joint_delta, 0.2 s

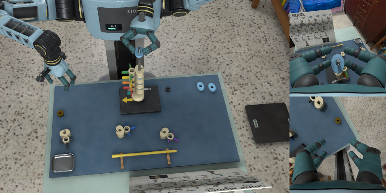R joints 135 68 -114 124 -66 97 -1, 369 -252 180, 0 0 -100, -57 -82 0, 57, tips 19 -37 131, 19 37 131, -19 37 131, -19 -37 131. L joints 151 41 -98 135 -94 71 -3, 398 44 345, 83 -22 -51, -25 -97 0, 24, tips 18 20 109, 19 -20 109, -19 -22 110, -19 22 111. Torso joints 614. Base. Camera 1106 1 1219, -53 5 -85, 8 100 1

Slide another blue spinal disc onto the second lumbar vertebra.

R499501499501499498500501t500500500i500501500m500500500r500500500 L502405512460508618622501t500500500i500500500m500507496r500491495 T501 B500500500
